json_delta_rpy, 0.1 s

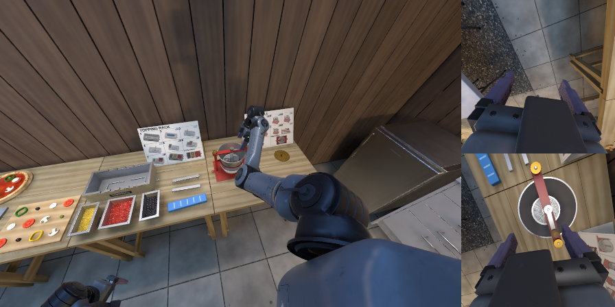R 308 -739 1107, 29 11 -95, 36 -93 0, 94. L 569 59 1015, 0 0 -100, 0 -100 0, 94. Base. Head -74 48. Camera 182 -76 1748, 19 -64 -74, -96 -28 0

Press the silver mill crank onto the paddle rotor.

{"right": {"position": {"x": -5.5, "y": 1.0, "z": 1.5}, "rotation": {"roll": 0.2, "pitch": -0.1, "yaw": -0.5}}}
